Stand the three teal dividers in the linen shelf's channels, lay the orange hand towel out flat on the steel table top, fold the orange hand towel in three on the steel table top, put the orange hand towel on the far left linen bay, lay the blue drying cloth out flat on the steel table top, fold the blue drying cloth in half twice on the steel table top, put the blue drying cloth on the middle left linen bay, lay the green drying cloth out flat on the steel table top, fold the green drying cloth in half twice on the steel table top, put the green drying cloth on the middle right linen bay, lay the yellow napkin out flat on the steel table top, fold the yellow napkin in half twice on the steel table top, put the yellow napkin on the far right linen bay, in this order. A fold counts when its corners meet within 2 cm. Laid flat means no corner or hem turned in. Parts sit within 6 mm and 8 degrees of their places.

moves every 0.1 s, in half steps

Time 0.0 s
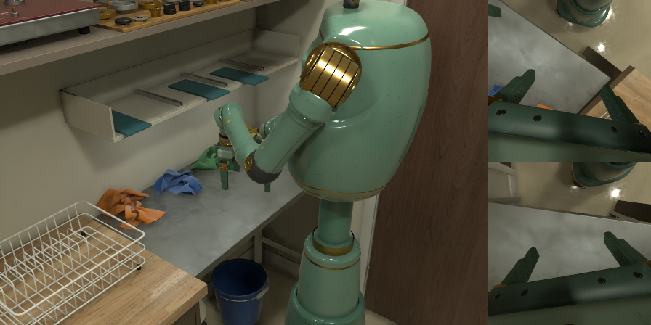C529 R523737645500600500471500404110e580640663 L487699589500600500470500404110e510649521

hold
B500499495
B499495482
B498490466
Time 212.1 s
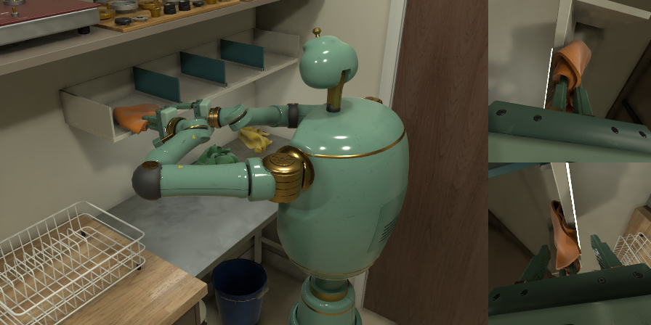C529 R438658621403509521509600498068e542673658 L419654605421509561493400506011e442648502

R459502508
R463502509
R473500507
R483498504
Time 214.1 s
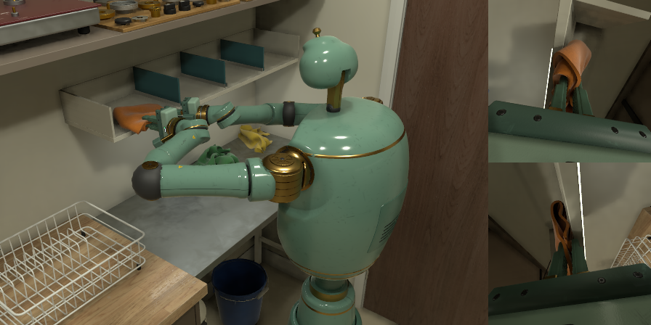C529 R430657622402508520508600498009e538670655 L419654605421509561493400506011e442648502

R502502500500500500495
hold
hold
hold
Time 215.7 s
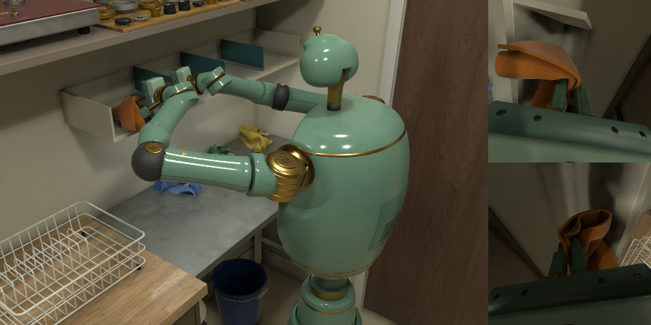C529 R426634623408524532523597492009e529651647 L413633603425525561481403516011e444633499

R483460498498508492500 L478462495494502493500
R482464501496506491500 L477466498494502493500
R479470505496506491500 L476472502494500493500
R475478508498506490500 L475478506495500495500
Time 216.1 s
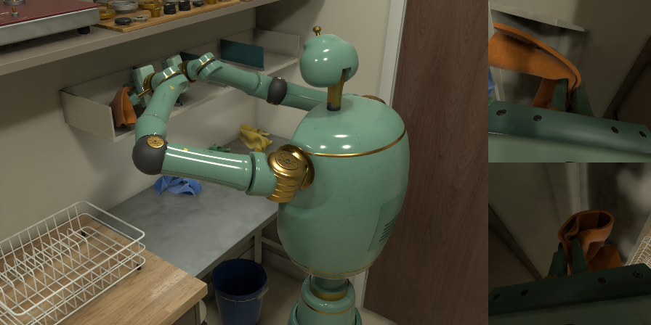C529 R421627623412531535529595488009e525643639 L408626603427532561476405521011e445630500

R479484507498504492500 L477482506497500497500
R485488506 L481486505497500497500
R493494504500502498500
R499496502 L500496500
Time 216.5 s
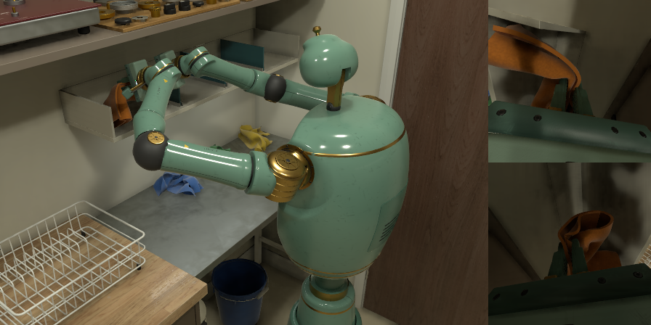C529 R418625624413534537531594487009e523638634 L405624605428534561474406522011e445628502

hold
hold
hold
hold
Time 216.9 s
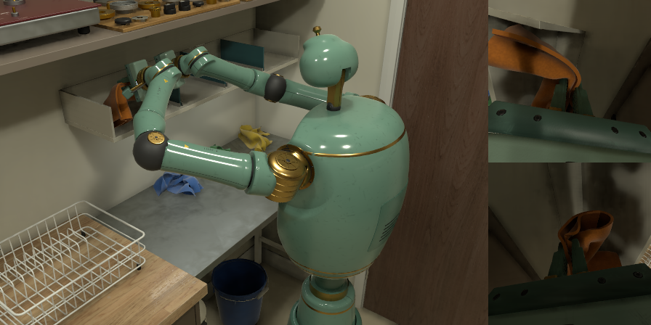C529 R418625624413534537531594487009e523638634 L405624604428534561474406522011e445628502

hold
hold
hold
B501500500
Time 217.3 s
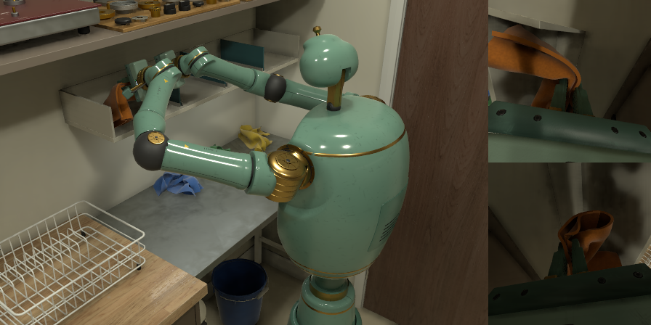C529 R418625624413534537531594487009e523638634 L405624604428534561474406522011e445628502

B505501500
B510502500
B514502500
B518502500
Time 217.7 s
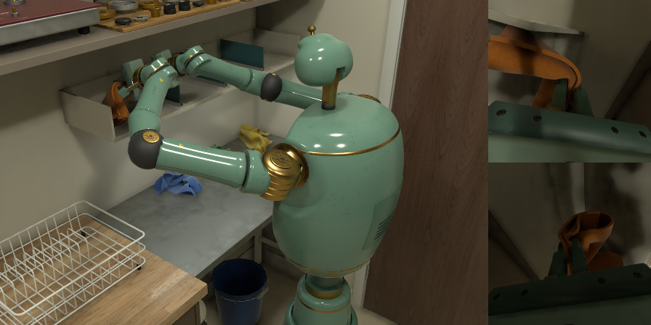C529 R415625626413533537531594487009e520638636 L401624606428534561474406522011e442628504

B521503500
B522503500
B522503500
B522503500
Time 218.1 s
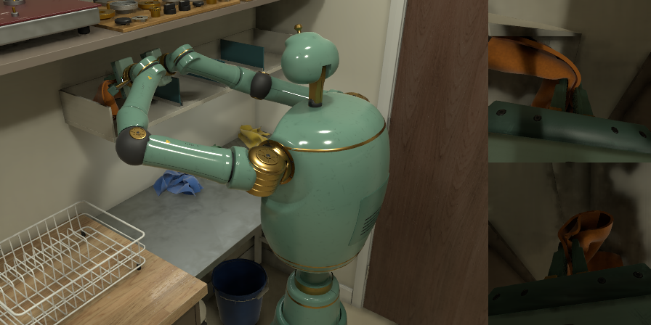C529 R406625631413534537531594487009e512638641 L393624611428534560474406522011e434628509

B520503500
B516503501
B512502500
B508501500
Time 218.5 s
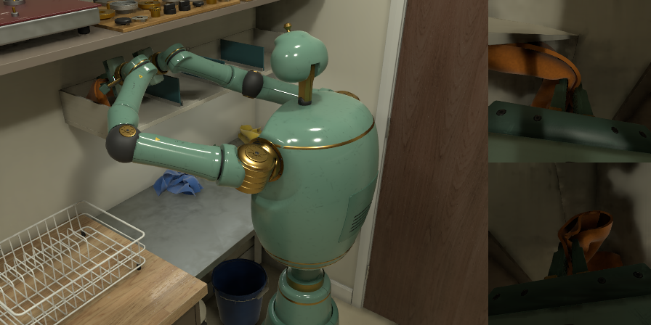C529 R399625634413534537531594487009e505638644 L386624615428534561474406522011e427628512

hold
hold
hold
hold
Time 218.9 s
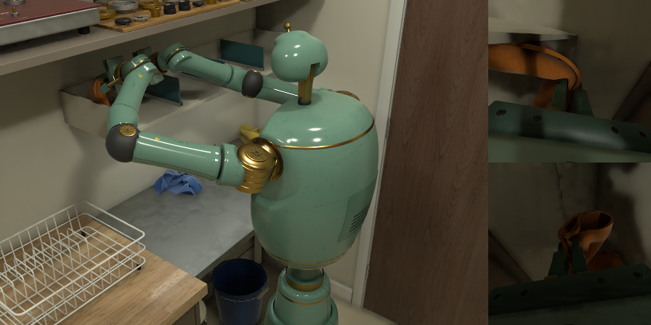C529 R399625634413533537531594487009e505638645 L386624615428534560474406522011e427628513

hold
R500500500500500500500
R502498500
hold
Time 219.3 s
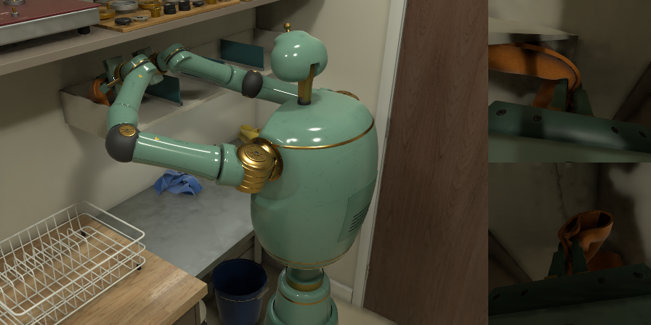C529 R399625634413533537531594488009e505638645 L386624615428534560474406522011e427628513

hold
R500506502499500496500 L500506500498500499500
R500512502497500495500 L500514500497500497500
R502520501496502491500 L500522498496500493500
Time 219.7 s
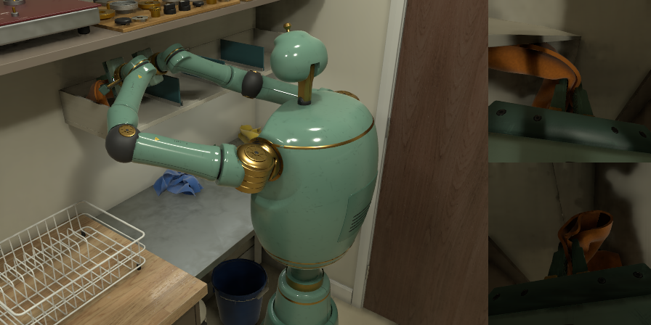C529 R399627635414536536533593486009e505639644 L386626615429536560472407524011e427628513

R504524499495502489500 L501526498494500491500
R508526498495500489500 L506528499494500493500
R513526501496502491500 L511526501495500495500
R522526505496502491500 L519524503495498497500
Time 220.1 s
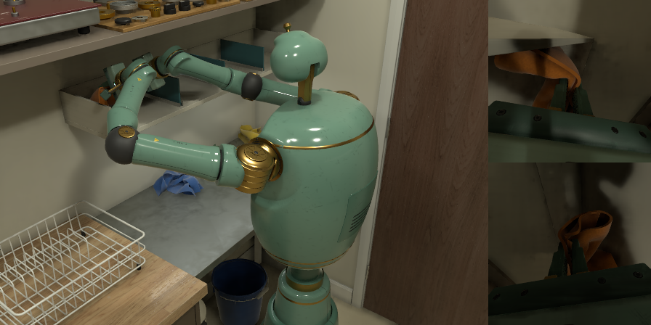C529 R401632635417543536539590483009e504640644 L387632615431542558468409527011e426629513

R529524507496502491500 L528524505497498497500
R533522508496502491500 L535522508497500497500
R533522506496502491500 L535520508497500497500
R531522507 L533520508
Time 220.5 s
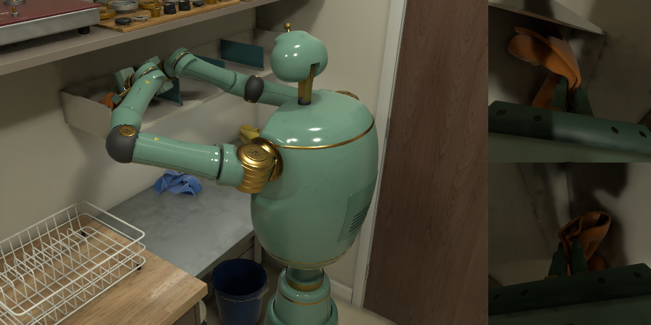C529 R408637636420548535544588480009e506644649 L394637617431545557466410528011e426630515

R529522507499502496500 L529522507500500500500
R527522510 L527522508500500502500
R525522508500502500500 L525522508503500503500
R527522508 L525522508503500503500
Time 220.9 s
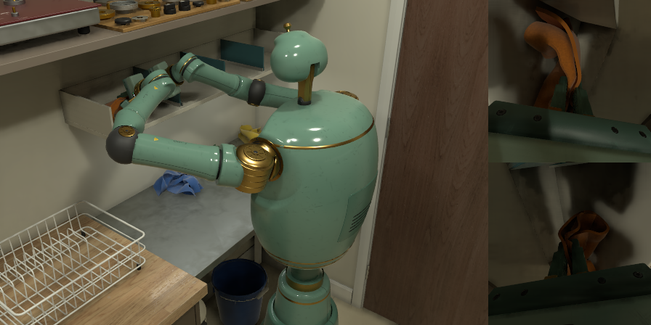C529 R413642638420548536544588480009e509650655 L400642619431543558467410527011e426631516

R527522510500502502500 L527522508503500503500
R527522510 L527522510503500505500
R527522510502502501500 L527520510503500505500
R527520510503502503500 L527518510505500505500
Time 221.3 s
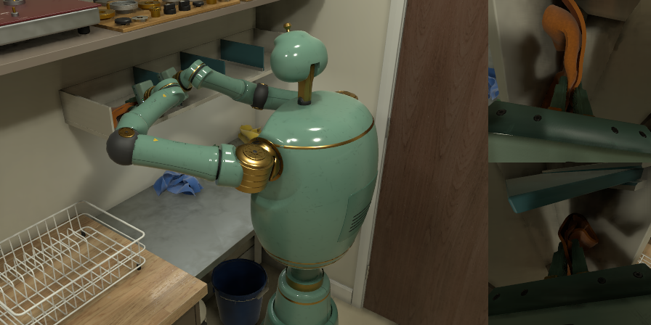C529 R419647640419546537542589481009e512655660 L405647621429539559470408525011e425633518

R525520510504502507500 L527518510506500507500
R525518510504500509500 L527518510506500509500
R525518510504500509500 L527518510506500507500
R523516511504500509500 L525518508506500507500
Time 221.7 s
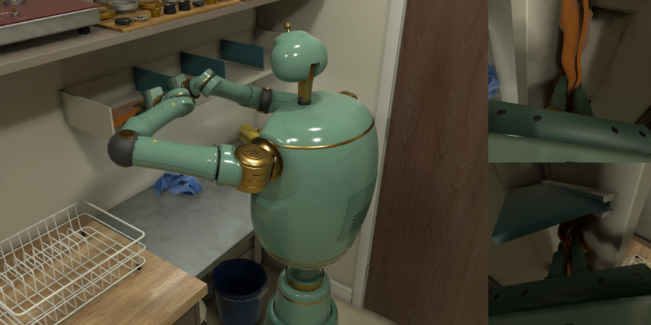C529 R424651643416539539535592484009e517661665 L411651623427532561475405521011e425636522

R519514510504500507500 L522514507506500507500e500506515
R516510506501502506500 L518510506503500505500
R512508505501502506500 L513506503503500503500
R507506502 L507504502
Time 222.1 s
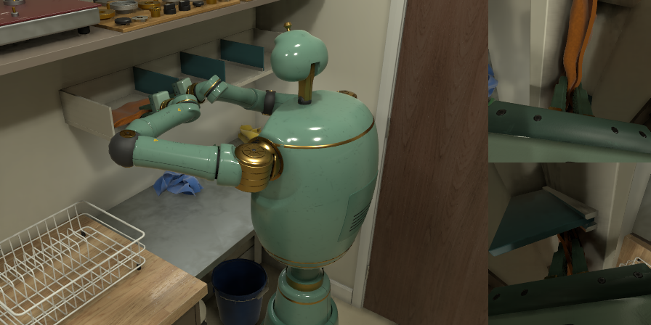C529 R427654644415535540531594485009e521665668 L414653624426528562479404518011e425637524

hold
hold
hold
L501498498500500500509
hold
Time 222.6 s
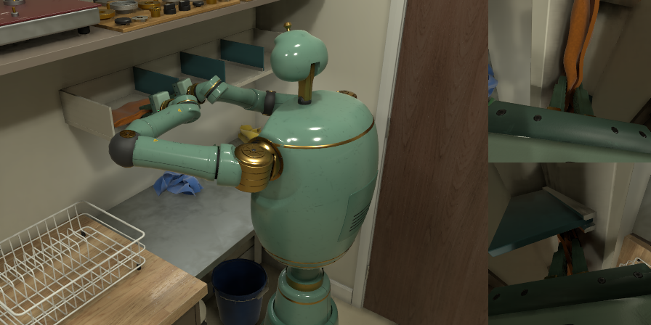C529 R427654644415535540531594485009e521665668 L414653624426528562479404518013e425638524

L500498500500500500514
L500496500500500500508
hold
hold
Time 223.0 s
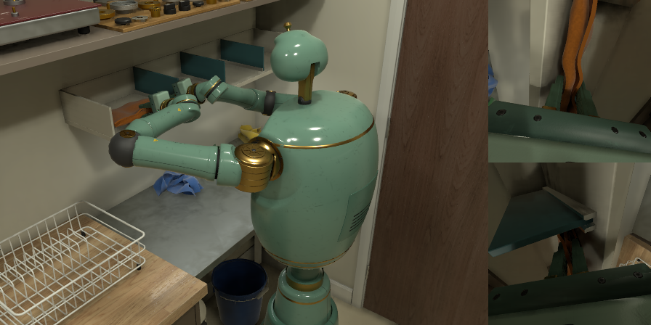C529 R427654644415535540531594485009e521665668 L414653624426528562479404518021e425637524

L500498500500500500497
hold
hold
L502500500
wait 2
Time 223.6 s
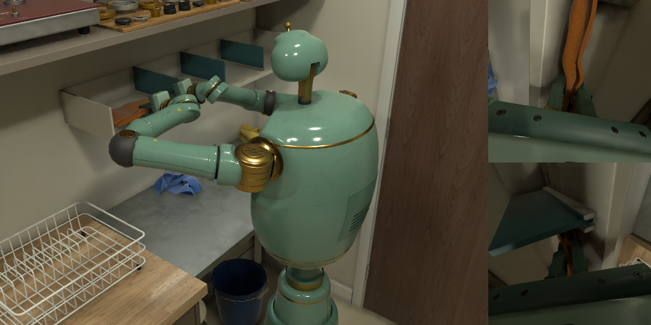C529 R427654644415535540531594485009e521665668 L414653624426528562479404518019e425637524

L502498500500500500505
hold
L505498495
L512498491500500500497
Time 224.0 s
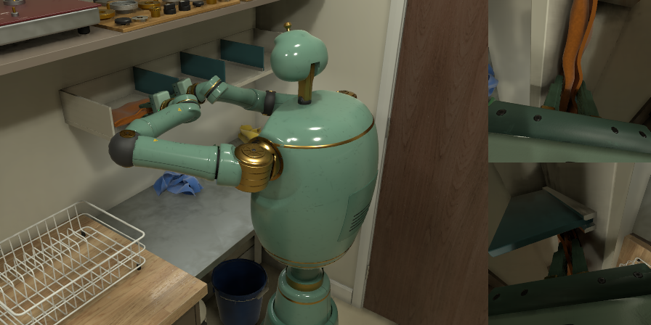C529 R427654644415535540531594485009e521665668 L415653624426528562479404518022e425637524

L517498485
L524498481
L527496477
L528496474500500500504
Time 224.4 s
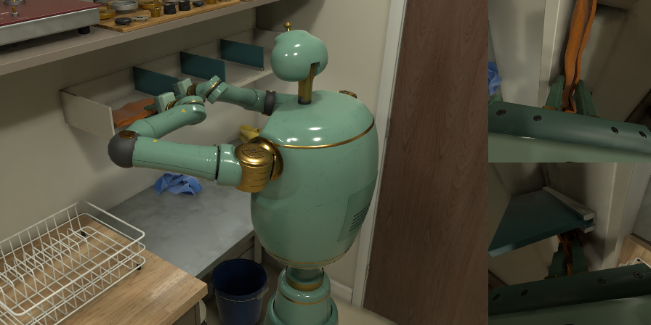C529 R427654644415535540531594485009e521665668 L420653619427528562479404518022e424637523

L527496475498500499500
L521494476495498497500
L515488478494498491500
L509480479491498488504
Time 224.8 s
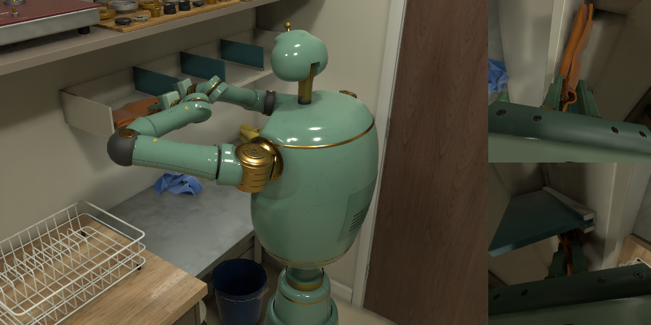C529 R427654644415535540531594485009e521665668 L424651614428533560474406521029e425635520

L502472475488496486500
L497466472488496486500
L494466475488496486500
L491468480488498486503
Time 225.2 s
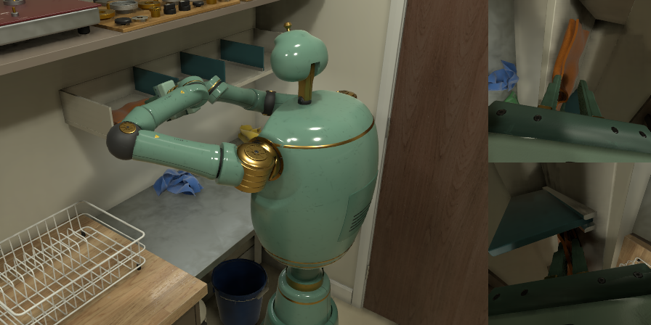C529 R427654644415534540531594485009e521665668 L423644609430545555464411528032e426628516

L489470482488498486500
L488470485491500488500
L486470487491500488500
L484472487490500486503
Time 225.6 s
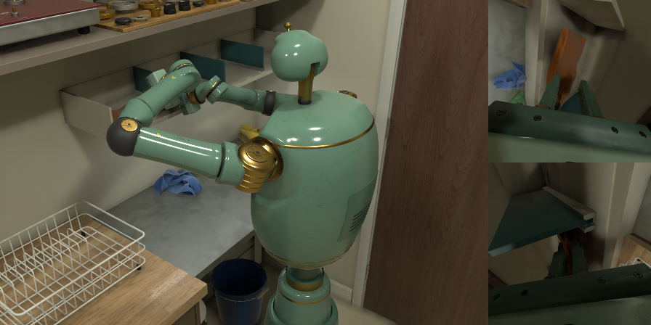C529 R427654644415535540531594485009e521665668 L420638606435556551456417534035e428624513

L485474489491500488500
L483478492491500490500
L486482495494500493500
L491488498495500495500
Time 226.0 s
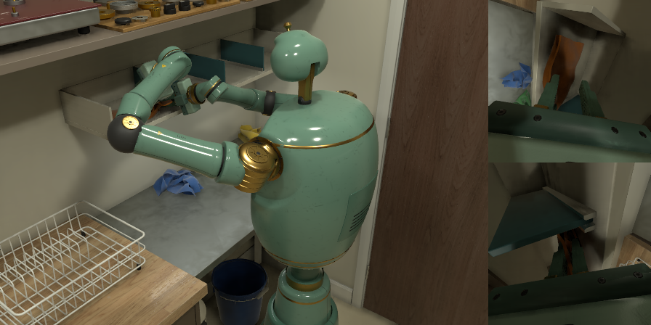C529 R427654644415535540531594485009e521665668 L417633604439563548450423539035e429621512

L496494499
L500498498500500500504
hold
hold
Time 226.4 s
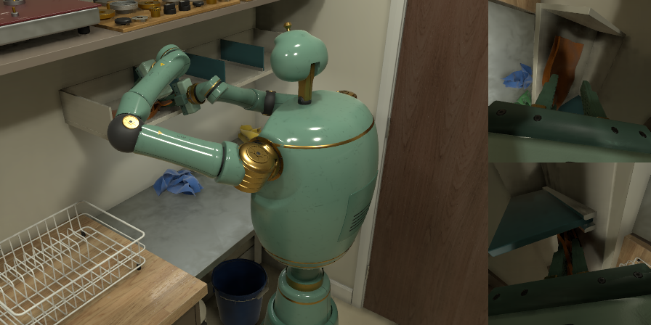C529 R427654644415535540531594485009e521665668 L416633604440564548450423540039e429621512

L500498500500500500497
hold
hold
hold
R502498500500500500514
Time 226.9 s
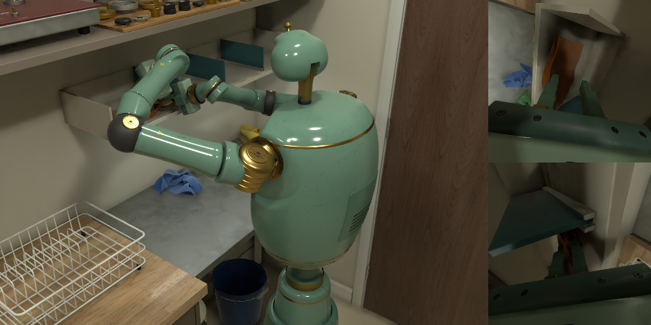C529 R427654644415535540531594485009e521665668 L416633604440564548450423540036e429621512

hold
hold
R500500500500500502495
L502500500
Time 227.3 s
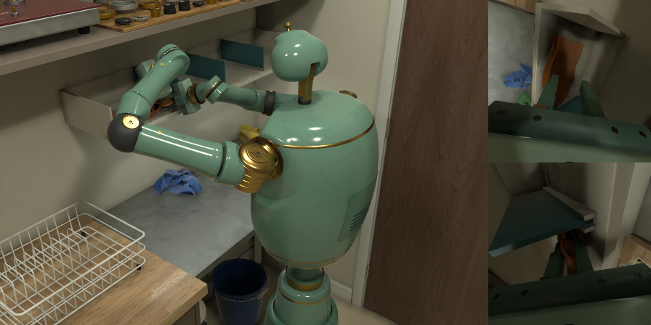C529 R427654644415534540531594485018e521665668 L416633604440564548450423540036e429621512

hold
hold
hold
R503498497
R507498496500500502504
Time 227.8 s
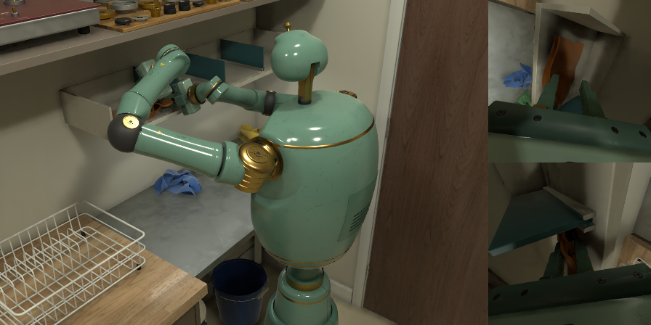C529 R428654644415534540530594485018e521665668 L416633604440564548450423540036e429621512

R511500493503500503500
R512500491503500505496
R516500490504500507500
R518500489504500507500
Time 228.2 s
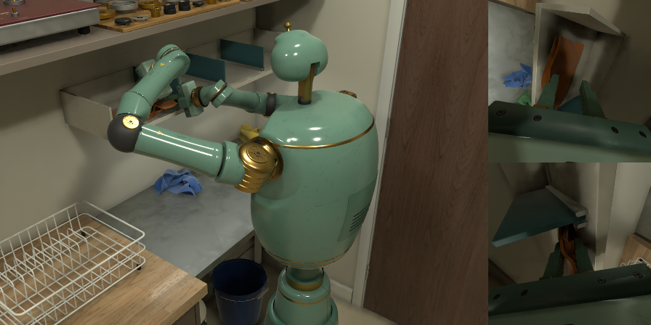C529 R430654642413529540526596488019e522667669 L416633604440564548450423540036e429621512

R518500489504500507500
R518500489502500508500
R518500489504500507500
R514500490504500507504e503504505
